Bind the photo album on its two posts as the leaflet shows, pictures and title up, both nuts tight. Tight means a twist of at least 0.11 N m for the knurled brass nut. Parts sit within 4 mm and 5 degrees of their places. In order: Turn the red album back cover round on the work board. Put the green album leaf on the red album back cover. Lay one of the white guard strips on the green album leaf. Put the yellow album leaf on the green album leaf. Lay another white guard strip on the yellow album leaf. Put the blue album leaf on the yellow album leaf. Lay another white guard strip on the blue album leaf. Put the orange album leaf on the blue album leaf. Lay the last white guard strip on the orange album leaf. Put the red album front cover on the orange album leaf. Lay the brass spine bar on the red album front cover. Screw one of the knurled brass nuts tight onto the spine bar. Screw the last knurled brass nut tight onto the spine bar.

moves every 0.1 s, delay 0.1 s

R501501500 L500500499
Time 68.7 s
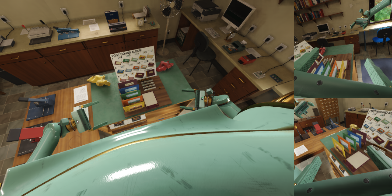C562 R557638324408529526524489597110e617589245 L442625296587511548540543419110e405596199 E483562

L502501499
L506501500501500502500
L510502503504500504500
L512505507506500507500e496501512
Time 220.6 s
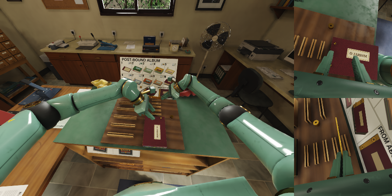C546 R528626373434575508518504598003e585580299 L511611329556582495492499400045e417564293 E493546

R496488472487512506500e522511482 L500500500502501500500
R496489472486512506500e520511482 L500498500504504500500
R496489472487512506500 L500496500508508500500
R495489472487512507500 L500495500511510500500
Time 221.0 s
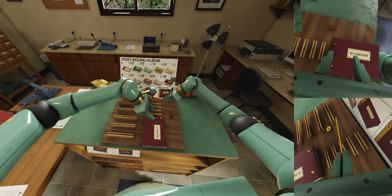C546 R526620361430571507535525591003e594585290 L511610329556583497485506401045e417563293 E493546

R495488472487512507500 L501493500512511500500
R496489472486512506500 L501493500513512500500
R496489472486512506500 L500493501513512499500
R496489472487512506500 L500493501513512499500
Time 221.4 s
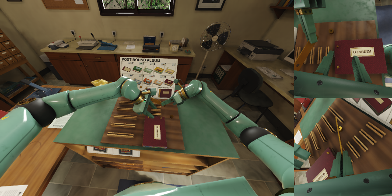C546 R524615349425565508547545575003e600589282 L511607329556583503468525408045e415560293 E493546

R496489473487512506500 L500493500513512500500
R496488473487512506500 L501493499512512500500
R496488473487512506500 L501493500512512500500
R496489474487512506500e505509479 L501493501513512500500
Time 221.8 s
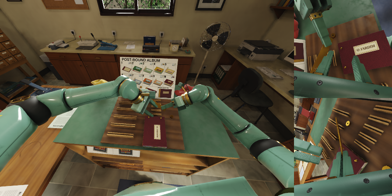C546 R522610337421561511555562555003e605592272 L511603330557581508453541422045e413558293 E493546

R496489473487512506500 L500493501513513499500
R496489473487511506500 L500493500512512499500
R496489474487511506500 L501493500512511500500
R497491478489510505500 L501494500511510500500
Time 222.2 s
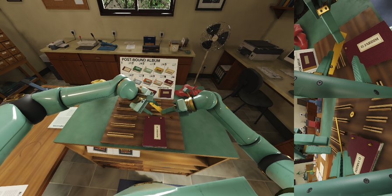C546 R521604326418556514557576531003e607596262 L511600330560579513440555441045e412556293 E493546

R498494484492507504500 L500496500507507500500
R498498491496504502500 L500499500504504500500
R499500497
L500501499
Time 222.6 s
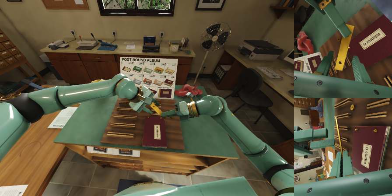C546 R520603321417554516556580521003e607597258 L512599330561578514436559450045e411555293 E493546

hold
hold
L502503500
L505506501
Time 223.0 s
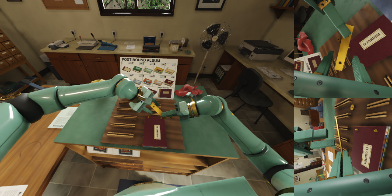C546 R520603321417554516556580521003e607597258 L512599330561578514436559450045e411555293 E493546

L508511502
L509513502
L507510502
L505506501
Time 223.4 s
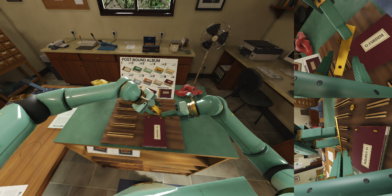C546 R520603321417554516556580521003e607597258 L515603331561578514436558450045e414558294 E493546

hold
hold
hold
L500501499499500500460
L500501499499500500460
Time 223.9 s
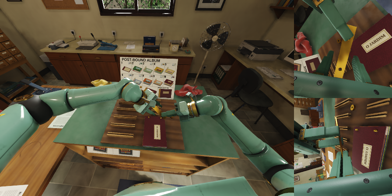C546 R520603321417554516556580521003e607597258 L516604331561578514436558450044e415558294 E493546

L500501500500500500460
L500501500501500500490
L500501500500500500490
L499501500500500500490
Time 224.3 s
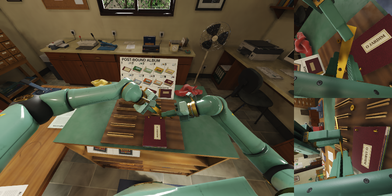C546 R520603321418554516557580521003e607597258 L516604331561578514436558450021e415558294 E493546

hold
hold
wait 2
R500501499500500500529 L500501500
hold
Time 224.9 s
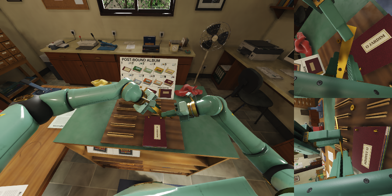C546 R520603321418554516557580521017e607597258 L516604331561578514436558450021e415558294 E493546

hold
hold
R503499499
R506497499
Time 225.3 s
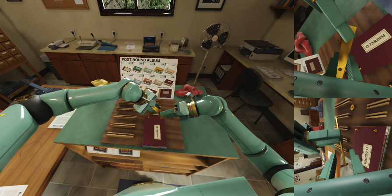C546 R521602321418554516557580521032e608597258 L516604331561578514436558450021e415558294 E493546

R511494498500499500500 L500501499
R517491496501498500500 L500502499499498501500
R520492496503495499500 L499505498497494503500
R519496497505490499500 L498509497494490506500
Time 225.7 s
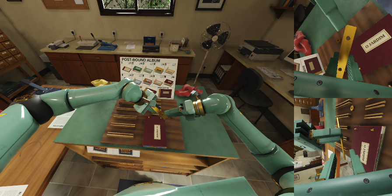C546 R527599320417554514556579525032e613593257 L515605331559580515437556446021e416558294 E493546

R517500498506486498500 L497512497492487507500
R515502499508485498500 L497513497492486508500
R515503499508484498500 L497513497492485508500
R515503498508484497500 L497513496492485509500
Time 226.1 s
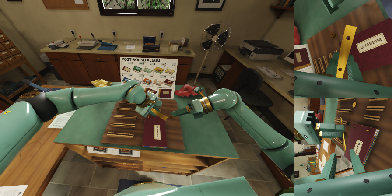C546 R534599319417556502550573545032e618587259 L514610330546587515445542427021e420556296 E493546

R515503498508484497500 L497513496492485509500
R515503499508484498500 L497513495491485508500
R515503499509484498500 L497512495491485508500
R515504499509484497500 L497512495492486508500
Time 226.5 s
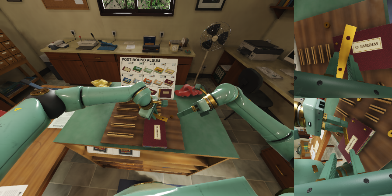C546 R541600319420560489540565565032e621581263 L513615328531594512460525412021e427555298 E493546

R516504499508484497500 L497512495492486508500
R516503499508484497500 L497512495492485509500e517501502
R513503499507486498500 L497512495492485509500
R509503499505491498500 L498512495492485508500
